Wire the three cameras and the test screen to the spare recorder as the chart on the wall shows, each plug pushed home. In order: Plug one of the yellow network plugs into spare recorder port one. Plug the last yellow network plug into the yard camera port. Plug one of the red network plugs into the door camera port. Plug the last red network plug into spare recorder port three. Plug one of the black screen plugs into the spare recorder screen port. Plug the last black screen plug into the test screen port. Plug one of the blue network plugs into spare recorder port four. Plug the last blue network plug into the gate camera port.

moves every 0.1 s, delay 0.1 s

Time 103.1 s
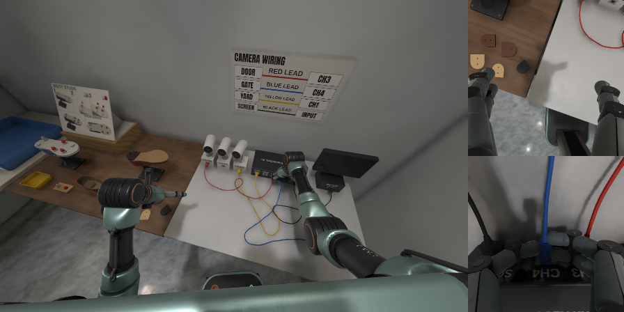C549 R566688368501599513401498517008t500485629i512509630m488512632e565620281 L433636318499591542600499506126t500575645i512426647m488426647e432632231

R502499510
R502499510
R500500501500500500500
R500499501
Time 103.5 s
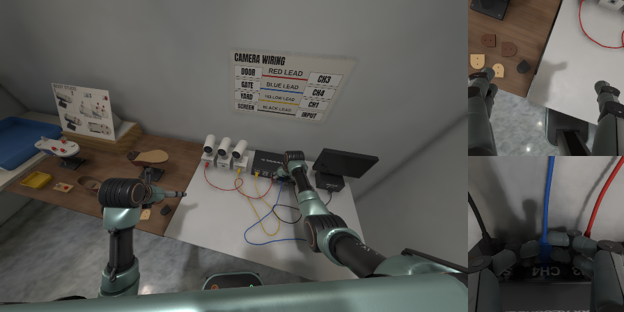C549 R566688368500599513401498517008t500485629i512509630m488512632e565620282 L433636318499591542600499506126t500575645i512426647m488426647e432632231

hold
hold
hold
hold
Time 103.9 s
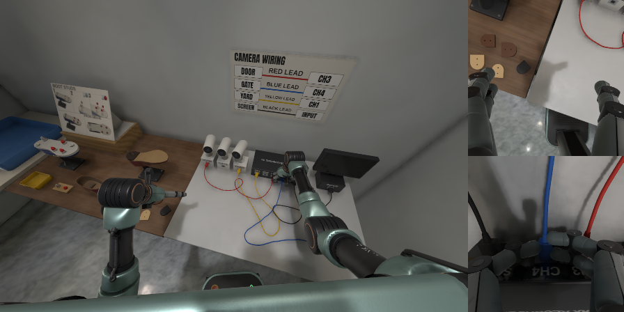C549 R565688367500599513401498517008t500485629i512509630m488512632e565620281 L433636318499591542600499506126t500575645i512426647m488426647e432632230

R499499500501500499500
R499499498
hold
hold
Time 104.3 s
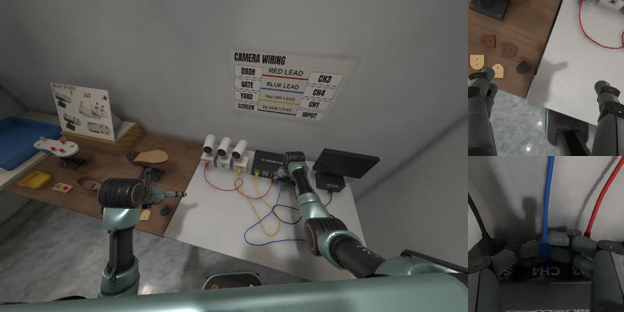C549 R565688367500599514401498517008t500485629i512509630m488512632e565621279 L433636318499591542600499506126t500575645i512426647m488426647e431632229

hold
R499499500t500513492i500491495m500488493
R500498501t500505496i500500498m500496496
R500497501500500499500t500496500i500509500m500506499
R500497500t500492501i500511500m500509499
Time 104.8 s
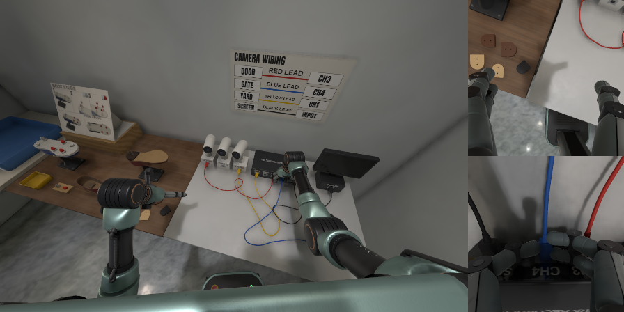C549 R565688367500599513401498517010t500485629i512511630m488513631e565621280 L433636318499591542600499506126t500575645i512426647m488426647e431632229

R499494498t500491502i500513501m500510499
R498492494t500494501i500508501
R497483488t500498499i500503500m500503500
R497474481500501500500
